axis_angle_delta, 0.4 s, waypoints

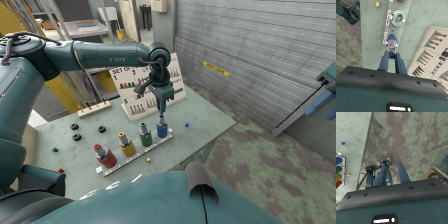R 393 -323 1104, 0 0 -100, -12 -99 1, 31. L 448 118 982, 0 1 -100, 70 71 1, 18. Base. Head 12 46. Camera 108 17 1322, 68 14 -72, 21 -98 0

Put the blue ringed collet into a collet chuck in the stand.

right position: 0.0 0.0 0.0
left position: 0.0 0.0 -1.0; rotation: -0.47 -0.51 0.72 0.1; gripper: 1.0
head: -0.1 -0.1
